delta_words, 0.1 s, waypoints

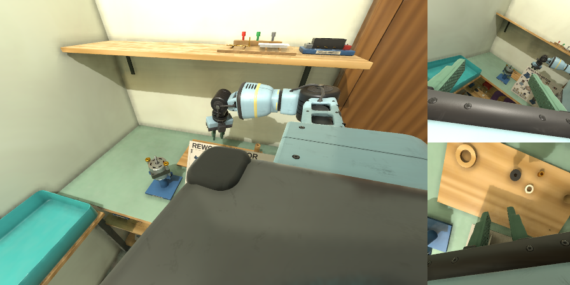R 19 451 607, -6 98 20, 95 -1 30, 30. L -373 162 -278, -17 7 98, 96 -21 18, 110. Base. Head -61 39. Camera 633, 0 63 78, 100 0 0

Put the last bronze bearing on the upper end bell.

R right 73 down 45 away 55 tipaway 2 ccw 5 tipleft 1 L right 0 tipaway 0 B500500500 E503500
